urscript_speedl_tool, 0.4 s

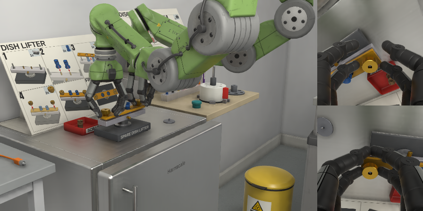R -48 333 1256, 0 100 0, -49 0 -87, 0, tips 18 -4 146, 18 7 146, -18 18 146, -18 -18 146. L -145 331 1135, 0 100 0, -95 0 -30, 32, tips 19 24 146, 18 -24 147, -18 -24 147, -18 24 147. Base. Camera 422, 0 27 96, 100 -1 0

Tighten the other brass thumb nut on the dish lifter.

speedl(in_tool([0.000, 0.000, 0.000, 0.00, 0.00, 0.00]), a=5) # right
rq_move(254) # right
set_thumb([0.000, 0.000, 0.000]) # right
set_index([0.000, 0.000, 0.000]) # right
set_middle([0.000, 0.000, 0.000]) # right
set_ring([0.000, 0.000, 0.000]) # right
speedl(in_tool([-0.008, -0.033, 0.000, 0.00, -0.01, -1.87]), a=5) # left
rq_move(190) # left
set_thumb([0.000, 0.000, 0.000]) # left
set_index([0.000, 0.000, 0.000]) # left
set_middle([0.000, 0.000, 0.000]) # left
set_ring([0.000, 0.000, 0.000]) # left
set_base([0.000, 0.000, 0.000])
